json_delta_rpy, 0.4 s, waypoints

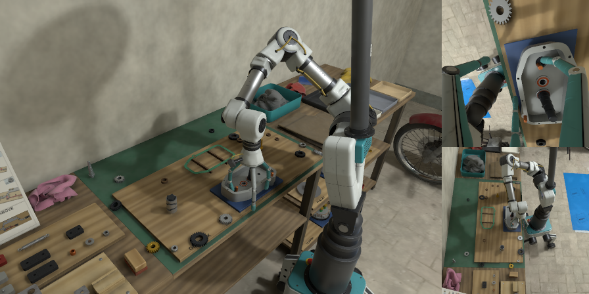R 327 162 50, -7 0 -100, 57 -82 -4, 129, tips 0 -71 199, 61 36 199, -62 36 199. Base. Camera -42 1008 872, 42 -71 -56, -85 -53 3

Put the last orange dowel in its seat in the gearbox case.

{"arm": {"position": {"x": 3.2, "y": 3.0, "z": 6.6}, "thumb": {"thumb_x": 0.0, "thumb_y": 0.6, "thumb_z": -0.1}, "index": {"index_x": 1.6, "index_y": 0.0, "index_z": 0.1}, "middle": {"middle_x": 0.1, "middle_y": -0.5, "middle_z": -0.2}}, "base": {"forward": 0.0, "left": 0.1, "turn_left": 0.0}}
